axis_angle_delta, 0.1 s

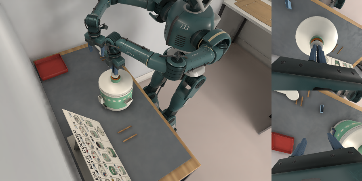R 503 -219 227, 1 0 -100, -54 84 0, 71. L 494 2 256, 0 0 -100, -18 98 0, 5. Base. Camera 806 659 1046, -35 -50 -79, -86 52 5

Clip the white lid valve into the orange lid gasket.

right position: 0.0 0.0 0.0; rotation: -0.82 -0.57 0.07 0.1
left position: 0.0 -0.1 -0.3; gripper: 0.0
base: 0.0 0.0 0.0
